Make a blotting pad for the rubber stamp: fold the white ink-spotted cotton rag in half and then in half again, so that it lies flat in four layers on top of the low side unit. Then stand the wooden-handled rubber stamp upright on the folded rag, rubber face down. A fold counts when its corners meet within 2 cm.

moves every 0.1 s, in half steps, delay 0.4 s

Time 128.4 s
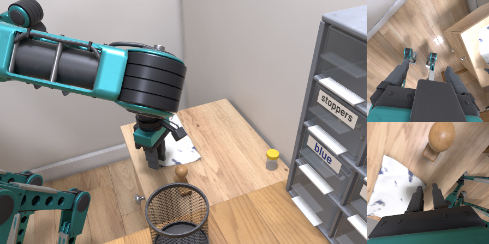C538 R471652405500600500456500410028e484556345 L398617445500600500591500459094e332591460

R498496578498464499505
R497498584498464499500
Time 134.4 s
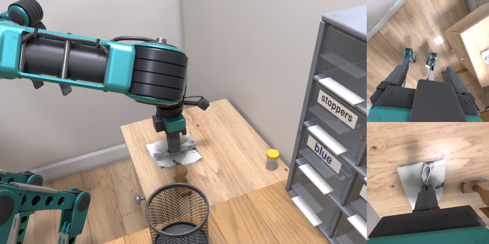C538 R483654416500600500535500406003e485559355 L398617445500600500591500459094e332591460

R500502500
hold
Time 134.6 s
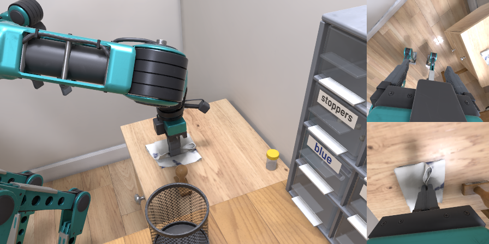C538 R483656416500600500535500406003e484559355 L398617445500600500591500459094e332591460

hold
R501500498
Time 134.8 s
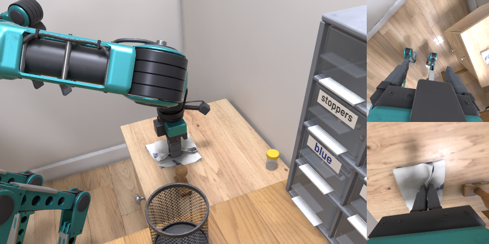C538 R483657416500600500535500406014e484560355 L398617445500600500591500459094e332591460

R503500490
R506500483
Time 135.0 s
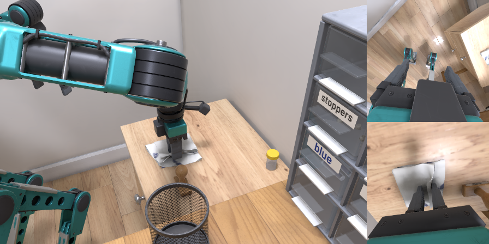C538 R483657416500600500535500406022e484560355 L398617445500600500591500459094e332591460

R508500480
R507500477
R508500475
